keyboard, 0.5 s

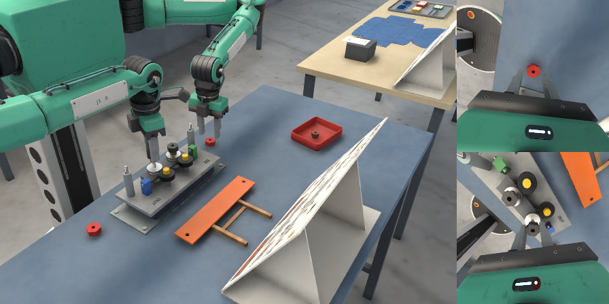R -192 578 825, 0 100 -1, 46 -1 -89, 28. L -62 666 1057, 0 100 0, 90 -1 -43, 42. Base. Camera 713, 0 57 82, 100 1 0

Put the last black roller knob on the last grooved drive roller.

R> f9 x12
